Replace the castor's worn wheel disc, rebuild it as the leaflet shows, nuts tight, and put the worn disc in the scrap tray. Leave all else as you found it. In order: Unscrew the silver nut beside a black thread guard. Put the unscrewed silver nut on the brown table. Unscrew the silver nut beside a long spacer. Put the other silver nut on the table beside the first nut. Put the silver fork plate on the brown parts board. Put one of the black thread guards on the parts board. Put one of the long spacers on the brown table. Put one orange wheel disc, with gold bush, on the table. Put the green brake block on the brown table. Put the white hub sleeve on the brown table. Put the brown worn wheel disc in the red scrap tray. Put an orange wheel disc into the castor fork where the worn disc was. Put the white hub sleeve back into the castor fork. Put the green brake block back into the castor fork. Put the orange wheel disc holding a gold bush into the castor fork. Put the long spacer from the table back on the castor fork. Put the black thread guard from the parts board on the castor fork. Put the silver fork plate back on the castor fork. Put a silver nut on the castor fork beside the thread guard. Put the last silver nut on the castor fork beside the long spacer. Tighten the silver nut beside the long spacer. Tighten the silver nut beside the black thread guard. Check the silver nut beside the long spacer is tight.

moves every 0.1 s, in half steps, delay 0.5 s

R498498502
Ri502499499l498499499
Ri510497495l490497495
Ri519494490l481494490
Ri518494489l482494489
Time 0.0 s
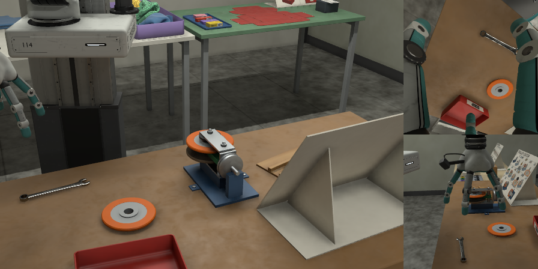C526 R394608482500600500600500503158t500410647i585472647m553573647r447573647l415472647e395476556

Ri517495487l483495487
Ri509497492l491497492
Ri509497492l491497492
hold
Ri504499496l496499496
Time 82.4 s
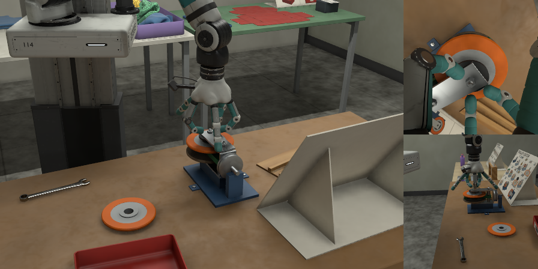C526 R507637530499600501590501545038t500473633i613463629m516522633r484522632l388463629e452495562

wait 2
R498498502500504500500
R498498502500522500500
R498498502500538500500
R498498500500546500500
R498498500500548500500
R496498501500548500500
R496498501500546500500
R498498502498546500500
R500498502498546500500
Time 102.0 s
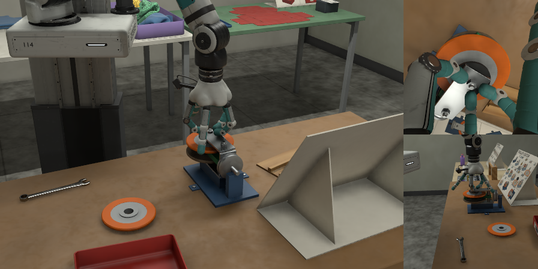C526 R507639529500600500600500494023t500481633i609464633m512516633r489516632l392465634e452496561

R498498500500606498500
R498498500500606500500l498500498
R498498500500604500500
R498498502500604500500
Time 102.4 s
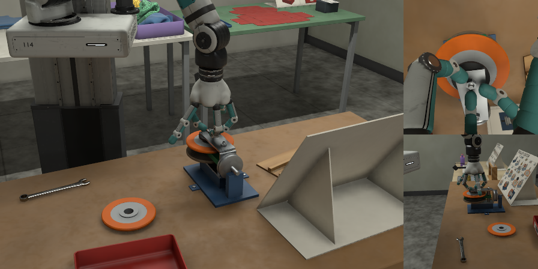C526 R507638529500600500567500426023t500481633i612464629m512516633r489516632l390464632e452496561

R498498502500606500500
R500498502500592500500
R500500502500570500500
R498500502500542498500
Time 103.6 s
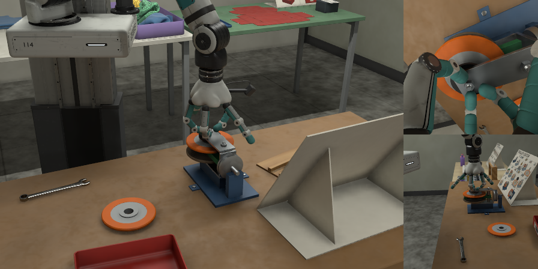C526 R507639529500600500422501438023t500481633i613463629m512516633r489516632l387464629e452496561

Rt500504497i495502505m498497497r502498498l506502505
R496498499500486500500t500503498i494502505m499498498r501499498
R496498499500464500500i494502505m499499500r501499499l506502505
R496500501498438500500i494502505l506502505
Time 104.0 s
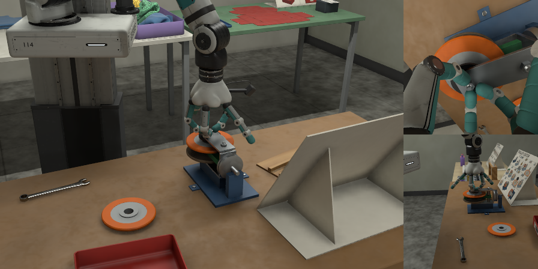C526 R508639529500600500422501438013t500485633i613463629m509512633r491512633l387464629e452496561

R496500501498414500500t500503498i494502505m499499500r501499500l506502505
R496498501500398500500i494502504m499499499l506502504
R496498501500394500500t500504497i495502504m499498498r501498499l506502504
R496498501500394500500i495501503r502498499l505502503
R496498501500394500500t500505497i495501503m498497498r502498498l506502504
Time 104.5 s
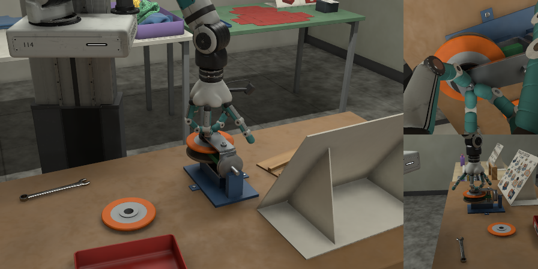C526 R508639529500600500434500425011t500486632i606466635m507510631r492511631l394466635e452496561

R496498499500394500500i498500501l505501503
R498498500500394500500i498501501l504501502
R498498500500394500500i498501501r501498499
R498498500500394500500i497501501m497497497l502501501
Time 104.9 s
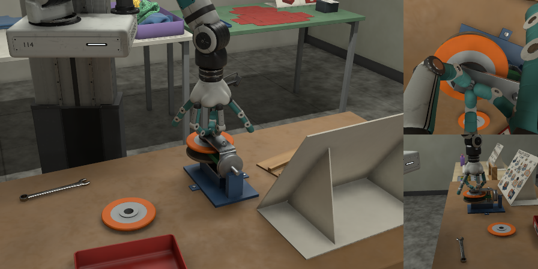C526 R507638529501600500502500400010t500487632i600468640m507510631r492511631l401468640e452495561

R498498500498394500500i497501501l502501501
R498500500498394500500i497501502m497496497l503501501
R498500498500408500500i496501502
R498500498500430500500
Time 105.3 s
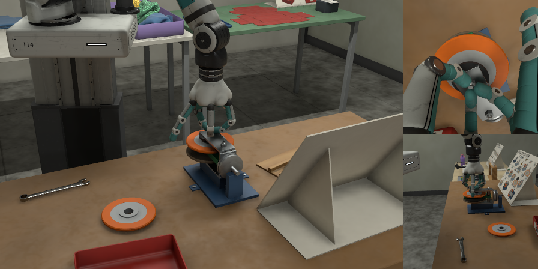C526 R507638530500600500572500431009t500487632i596469642m508510631r493511631l407470644e452495561

R498500498500458500500
R498500498500482500500
hold
hold
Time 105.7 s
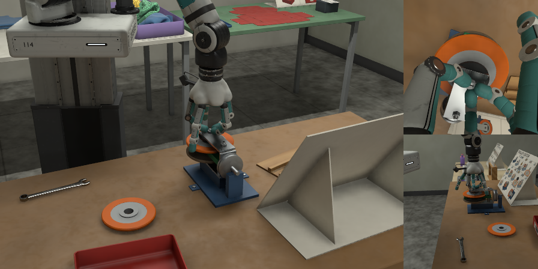C526 R507638530500600500600500502009t500487632i592470644m508510631r493511631l410471645e452495561

R498498500500500500500
hold
hold
Rm496495496r501498500
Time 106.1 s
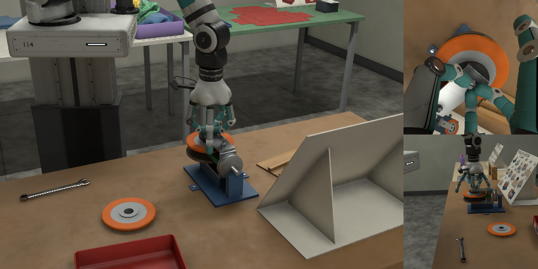C526 R507638530500600500596500528009t500488632i589471645m508510631r493511631l411471645e452495561

R498498502500500500500
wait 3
Rm497496496r501499499
Rt500502499m499498498
Rt500499500m500501500r499500500
hold
Rt500499500m501501500r499501500
Rt500499500m501501500
Rt500497500m502502500r499502500
Rt500494500i504499498m503505500r497505500l496499498
Ri513496492m503505501l488496493
Ri515495491r498503501l487496492
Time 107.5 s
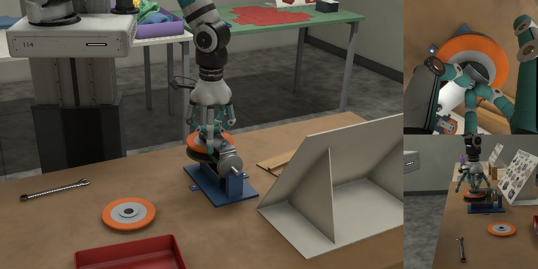C526 R507638530500600500596500529011t500486632i589471645m508511632r492511632l411471645e452495562

Rt500499501i515495490l487496492
R498496500t500497501i512496491m502503501r498503501l490496493
R498492500500502498500t500499500i508498493m501501500r499501500l492497493
R498484500t500496500i505499496m502503500r497503500l493498494
R498474502t500499500m501500500r499500500
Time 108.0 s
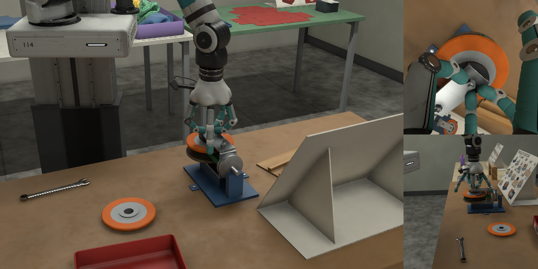C526 R507638530500600500596500529022t500481632i599467639m511516632r489516632l401468640e452495562

R498470502t500496500m502503500r498503500l497499498
R500468502t500499500m500501500r500501500
R500476502t500497500m502503500r498503500
R498486502t500494500m504505500r496505500
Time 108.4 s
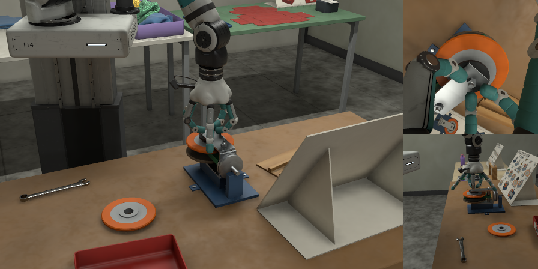C526 R507637529501600501596499528027t500478632i611464630m513518632r487518633l390464631e451494562

R498494502t500491502m506508502r494508502
Rt500490506m507509506r494509506
Rm505507506r495507506
hold
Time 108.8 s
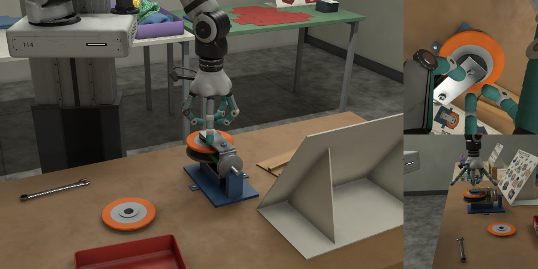C526 R508631529501600500596499528032t500475633i613464630m514520633r486520633l387463629e449491563

hold
hold
Rt500496503i498500502m502503503r498503503l502501502
Rt500482508i491503507m510514508r490514508l509503507
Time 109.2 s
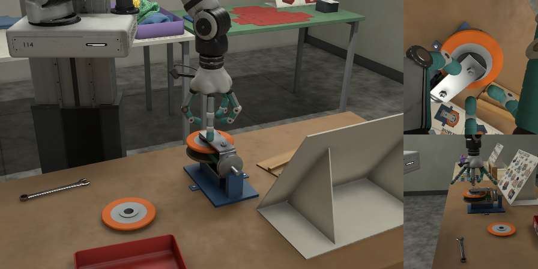C526 R508630529500600501596499528056t500464638i613464630m521529638r479529638l387463629e449491563

Rt500463510i482506513m520528510r479528510l519506513
Rt500459506i478507514m526536505r474536505l523507514
Rt500468499i482506510m520528499r480528499l518506510
Rt500482497m511515497l510503505
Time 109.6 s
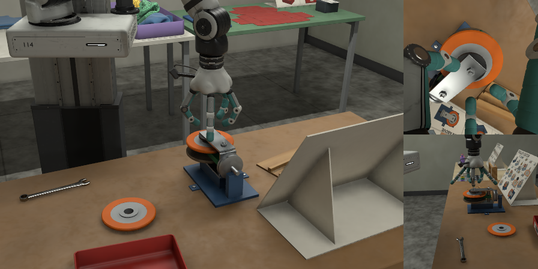C526 R508630529500600501596499528060t500462640i612464630m523531640r477531640l388464630e449491563

hold
hold
R496498499498514500500t500502499i499500500l501500500
R496498499498532500500t500507500i496501500m498497500r502497500l505502500
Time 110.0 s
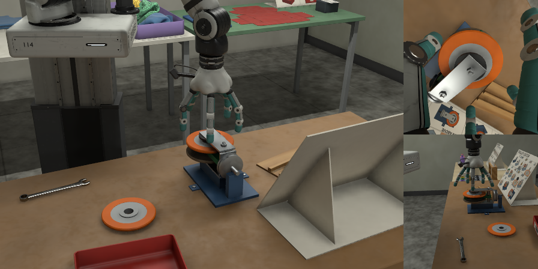C526 R508630529500600501596499528149t500418649i590471645m549567649r451567649l410471645e449491563

R496498501500550500500t500510500i493502500m496494500r504494500l507503500
R498498502500562500500t500505500i491503500m494492500r506492500
R498498502500568500500t500505500i490503500m494492500r506492500l506502500
R498500502500570500500t500506499i491503499m494492499r505492499l506501500
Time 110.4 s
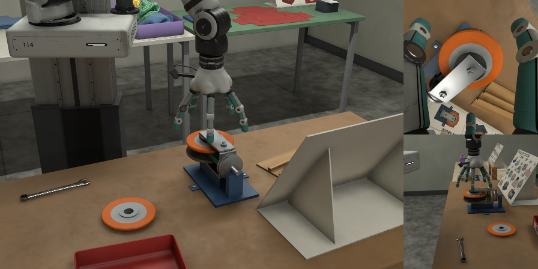C526 R507630529500600500597500524158t500411647i586472647m552572647r448572647l414472646e449491564

R498500502500570500500t500508499i491503499m494492499r505492499l508502500
R498498502500568500500t500507500i496501500m495493500r502497500l509503500
R498496502500568500500t500507500i496501500m498497500r502497500l510503500
R498496502500570500500t500507500i494502500m497496500r504495500l510503500
